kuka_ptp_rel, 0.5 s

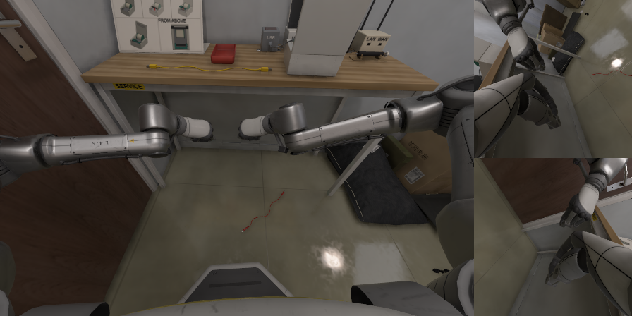R joints 82 60 -99 122 25 -30 27, 635 -79 660, 56 -5 -83, 14 99 4, 0, tips 19 46 121, 20 57 123, 7 49 67, -11 47 61. L joints 64 61 -74 124 44 -39 -1, 635 101 660, 54 3 -84, -10 99 -3, 0, tips 19 -45 122, 20 -56 123, 7 -49 68, -11 -46 60. Torso joints 408. Base. Head -3 48. Camera 133 -4 1104, 67 -3 -75, -5 -100 0

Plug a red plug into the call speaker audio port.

R: PTP_REL {A1 -0.06, A2 -0.15, A3 -0.13, A4 -0.23, A5 -0.26, A6 0.12, A7 0.18}
L: PTP_REL {A1 -0.13, A2 -0.12, A3 -0.01, A4 -0.22, A5 -0.06, A6 0.10, A7 -0.12}
SET_torso({t1 -33.7})
